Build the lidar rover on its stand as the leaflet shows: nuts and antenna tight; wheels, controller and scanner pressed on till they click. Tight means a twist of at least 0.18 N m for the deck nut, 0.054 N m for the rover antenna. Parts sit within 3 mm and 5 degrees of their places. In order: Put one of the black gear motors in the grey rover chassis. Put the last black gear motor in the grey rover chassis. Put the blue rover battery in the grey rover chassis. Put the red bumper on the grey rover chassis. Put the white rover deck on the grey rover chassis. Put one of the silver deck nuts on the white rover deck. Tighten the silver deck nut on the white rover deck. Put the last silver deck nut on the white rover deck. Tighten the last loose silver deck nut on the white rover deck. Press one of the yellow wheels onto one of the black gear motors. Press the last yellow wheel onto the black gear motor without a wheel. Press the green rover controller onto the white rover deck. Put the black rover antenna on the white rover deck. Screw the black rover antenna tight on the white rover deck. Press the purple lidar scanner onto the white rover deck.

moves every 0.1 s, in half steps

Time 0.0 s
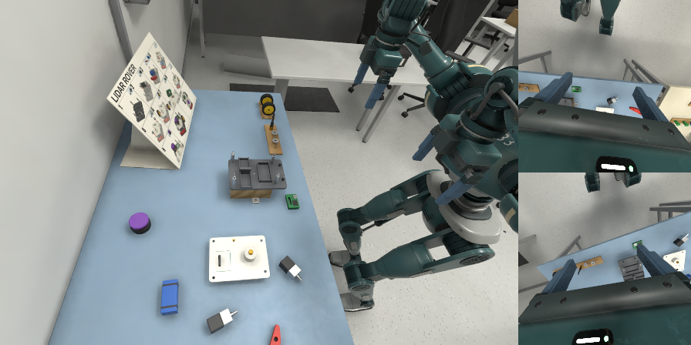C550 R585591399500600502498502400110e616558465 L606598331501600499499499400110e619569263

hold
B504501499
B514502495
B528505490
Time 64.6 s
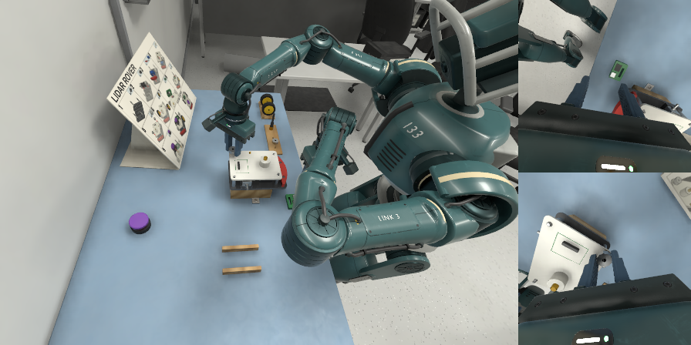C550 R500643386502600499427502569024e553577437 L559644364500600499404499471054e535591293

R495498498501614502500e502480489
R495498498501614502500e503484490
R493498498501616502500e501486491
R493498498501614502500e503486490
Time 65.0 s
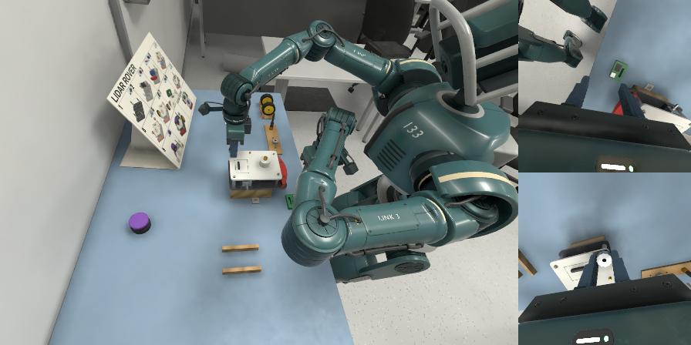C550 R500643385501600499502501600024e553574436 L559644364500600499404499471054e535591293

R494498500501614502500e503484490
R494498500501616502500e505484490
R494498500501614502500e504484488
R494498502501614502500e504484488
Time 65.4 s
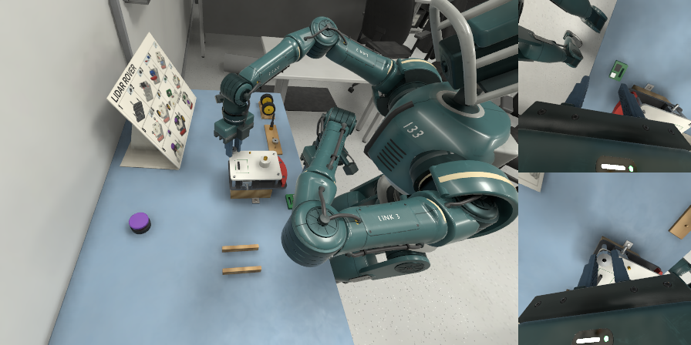C550 R500643385500600498576501565024e554571434 L559644364500600499404499471054e535591293

R494498502503614501500e504482488
R494498502503614501500e503482486
R495498504500614500500e505482485
R497498503500614500500e507482484
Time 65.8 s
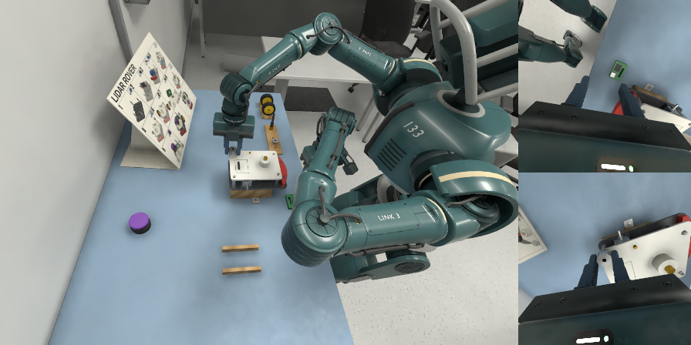C550 R500643385499600499599501488024e555567431 L559644364500600499404499471054e535591293

R497498503502606499515
R497498503502568499506
R500500500500526500500
R500500500
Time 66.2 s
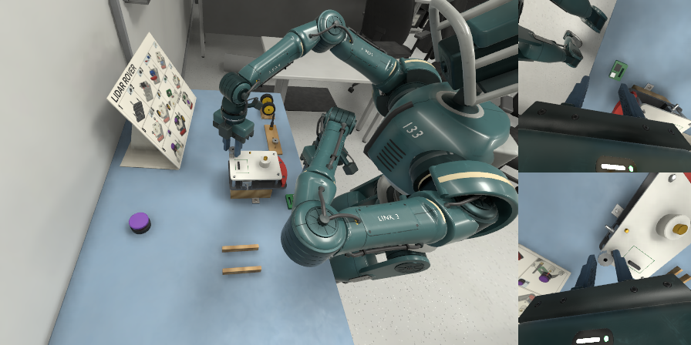C550 R499643385499600501581501441031e556565429 L559644364500600499404499471054e535591293

hold
hold
hold
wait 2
R500500500500454500500
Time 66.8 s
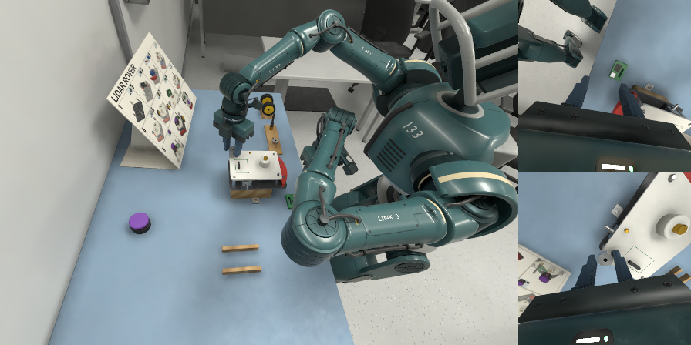C550 R499643385499600500583501444030e556565429 L559644364500600499404499471054e535591293

R500500500500408500500
R500500500500388500500
R500500500500388500500
R500500500500386500500
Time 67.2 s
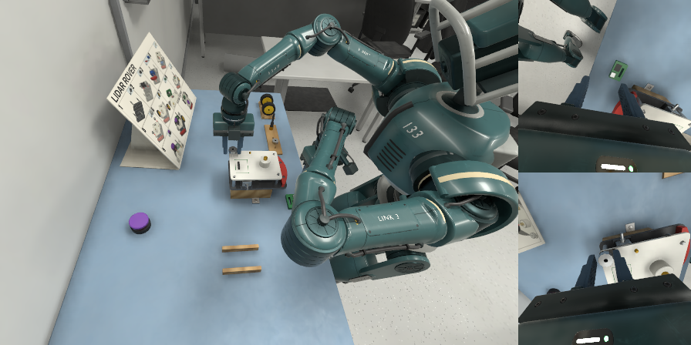C550 R499643385499600499598501521030e555568432 L559644364500600499404499471054e535591293

R500500500500386500500
R500500500500386500500
R500500500500386500500
R500500500500388500500
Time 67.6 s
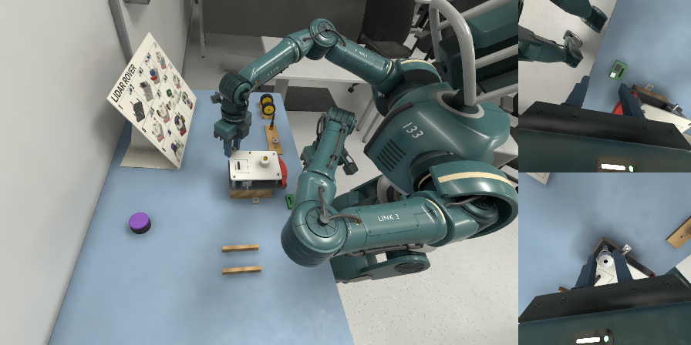C550 R499643385500600499550501587030e553572434 L559644364500600499404499471054e535591293

R500500500500386500500
R500502500500386500500e498508507
R500500500498386501500
R502500499498386501500
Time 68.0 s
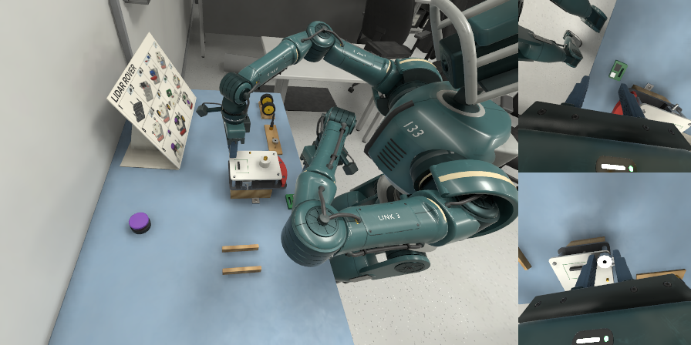C550 R499643385501600499480502598030e553574436 L559644364500600499404499471054e535591293

R500502500500386500500
R500500500500388500500
R500500500500386500500
R500500500500386500500
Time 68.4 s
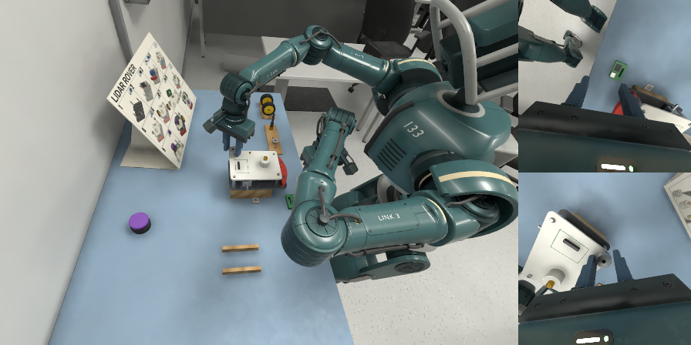C550 R499643385502600500409502542030e552578437 L559644364500600499404499471054e535591293

R500500500500386500500
R500500500500386500500
R500500500500386500500
R500500500500388500500e501504502
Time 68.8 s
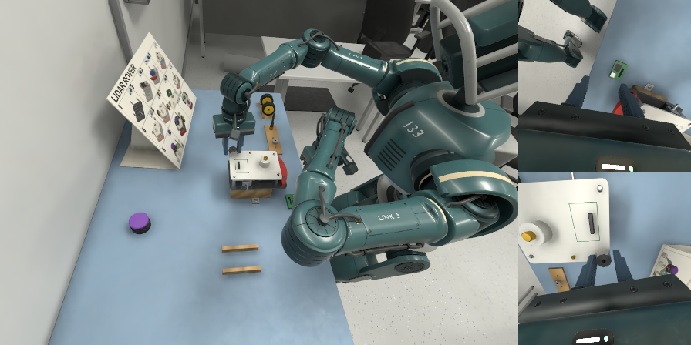C550 R499643385501600501408502461030e552580438 L559644364500600499404499471054e535591293

R498500501500388500500e500504500
R500500500500388500500e498506501
R499500498500384500500
R500500500500384500500
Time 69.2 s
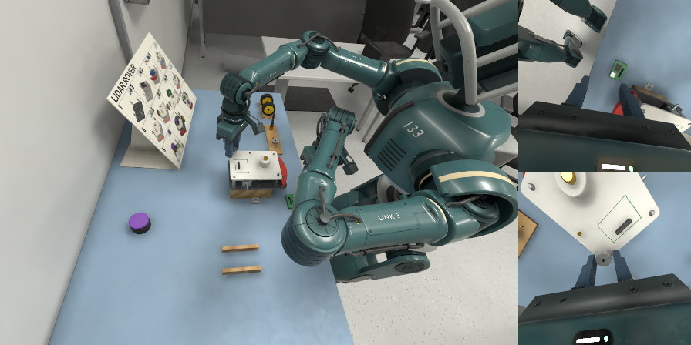C550 R499643385500600501467501406030e552582439 L559644364500600499404499471054e535591293

R500500500500388500500
R500500500500388500500
R500500500500394500500
R500500500500434500500
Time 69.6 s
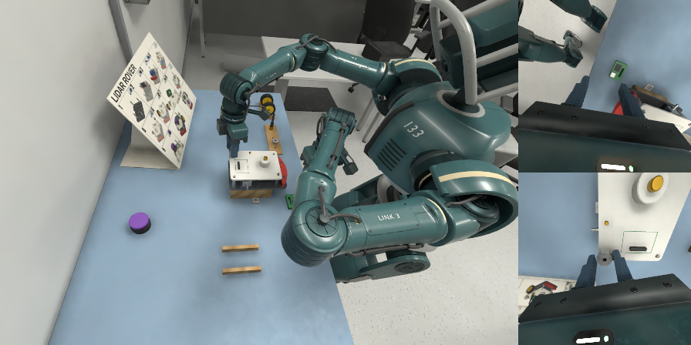C550 R499643385499600501542501409030e552584439 L559644364500600499404499471054e535591293

R500500500500474500500
hold
R500500500500500500469
hold
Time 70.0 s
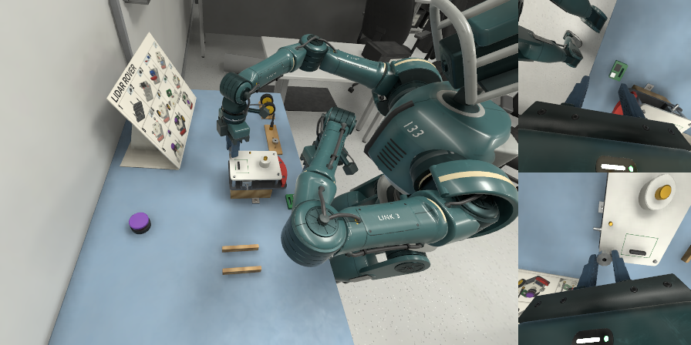C550 R499643385499600501546501411025e552584439 L559644364500600499404499471054e535591293

hold
hold
R501500502500508500500
R501500502500548500500
